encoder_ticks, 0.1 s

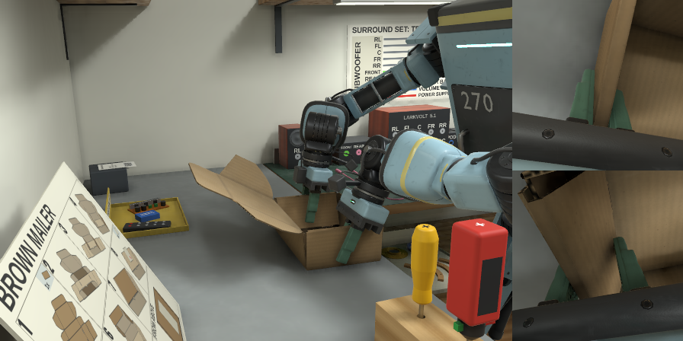R joints 64 44 -67 114 -129 90 -115, 432 -199 855, 18 0 -98, 4 100 0, 34. L joints 76 18 -90 104 35 -86 86, 444 15 843, 42 -2 -91, -4 -100 0, 9. Torso joints 478. Base. Camera 819 807 1230, -25 -94 -24, -96 26 -3
2777,2544,1287,3348,575,3071,745,34,2916,2247,1026,3236,2449,1064,3029,9,478,0,0,2048

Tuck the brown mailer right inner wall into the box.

2776,2545,1287,3346,574,3069,743,29,2915,2247,1024,3235,2444,1065,3032,4,478,0,0,2048
